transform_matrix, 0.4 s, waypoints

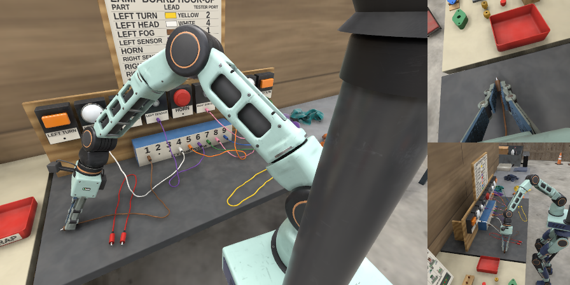R 392 534 28, -8 49 -87, 99 16 0, 13. Base. Camera -158 268 558, 81 -28 -52, -33 -94 -1
matrix: -0.136 0.987 -0.080 0.392 0.855 0.158 0.493 0.534 0.500 -0.001 -0.866 0.028; gripper: 0.013
base: 0.000 0.000 0.000

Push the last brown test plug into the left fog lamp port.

matrix: -0.046 0.999 -0.026 0.398 0.864 0.053 0.501 0.525 0.501 0.000 -0.865 0.093; gripper: 0.000
base: 0.001 0.000 0.000
